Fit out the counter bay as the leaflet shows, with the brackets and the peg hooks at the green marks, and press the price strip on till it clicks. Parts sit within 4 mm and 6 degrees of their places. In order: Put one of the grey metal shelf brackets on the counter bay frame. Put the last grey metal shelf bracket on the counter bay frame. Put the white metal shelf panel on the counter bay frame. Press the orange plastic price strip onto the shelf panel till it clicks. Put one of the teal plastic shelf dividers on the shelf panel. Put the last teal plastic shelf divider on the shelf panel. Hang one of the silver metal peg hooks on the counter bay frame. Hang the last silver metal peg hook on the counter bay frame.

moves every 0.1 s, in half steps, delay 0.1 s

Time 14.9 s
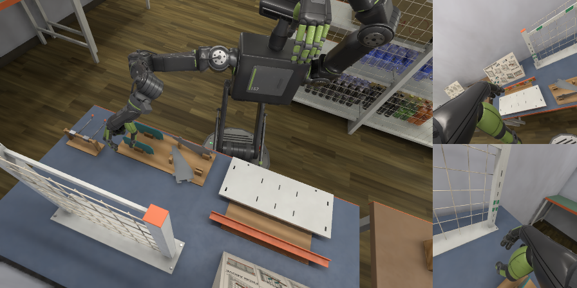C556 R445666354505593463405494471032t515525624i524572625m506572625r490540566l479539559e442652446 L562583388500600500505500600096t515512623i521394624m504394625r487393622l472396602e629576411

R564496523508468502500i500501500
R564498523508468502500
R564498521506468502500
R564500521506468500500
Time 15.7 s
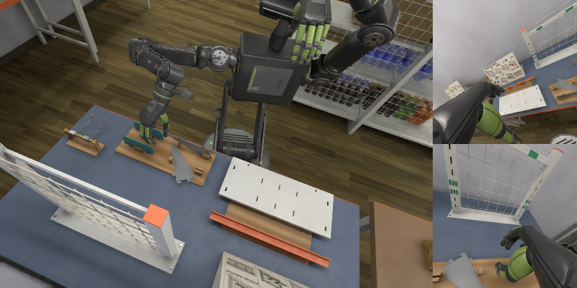C556 R472667365516597479430496429036t515522624i524573625m506572626r490540566l479539559e441645452 L562583388500600500505500600096t515512623i521394624m504394625r487393622l472396602e629576411

R564498523508468502500
R564508523506468502500
R566530521504470502500
R562552521504474500500
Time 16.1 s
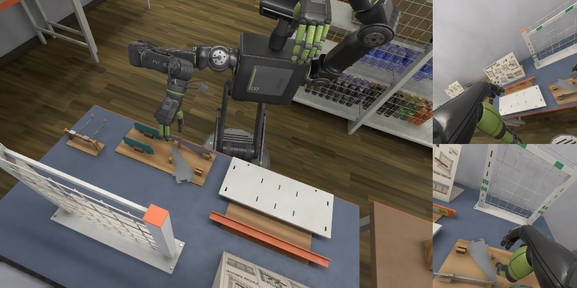C556 R486669370518598488449499414036t515522624i524573625m506572626r490540566l479539559e441647451 L562583388500600500505500600096t515512623i521394624m504394625r487393622l472396602e629576411

R554562519502478500500
R544560517500484500500
R530544510500490498500
R516520502
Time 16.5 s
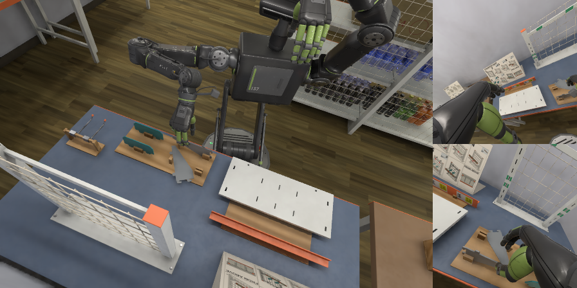C556 R497682374519598492462500407036t515522624i524573625m506572626r490540566l479539559e441645453 L562583388500600500505500600096t515512623i521394624m504394625r487393622l472396602e629576411

R506504498502498500500
hold
R502498498500500500500
hold
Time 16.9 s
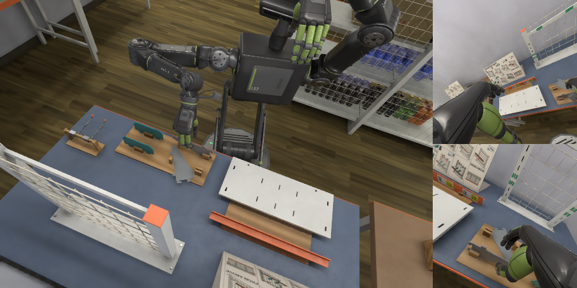C556 R498683374520598493463500407036t515522624i524573625m506572626r490540566l479539559e441646452 L562583388500600500505500600096t515512623i521394624m504394625r487393622l472396602e629576411

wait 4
R502500498
hold
hold
hold
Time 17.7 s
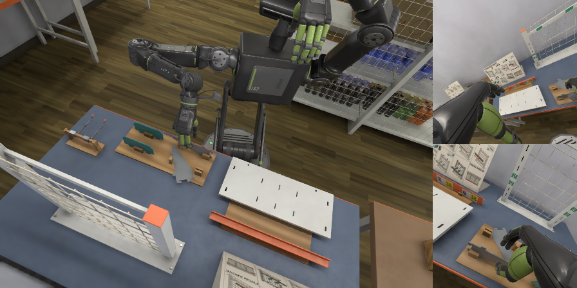C556 R498684374520598493463500407036t515522624i524573625m506572626r490540566l479539559e441646452 L562583388500600500505500600096t515512623i521394624m504394625r487393622l472396602e629576411

L502498500
Re500490504 L502492500e496494502
R502498498e500480504 L502484500e498486502
Re500478504 L502482500e498482500
R502498498 L504488500e498488500
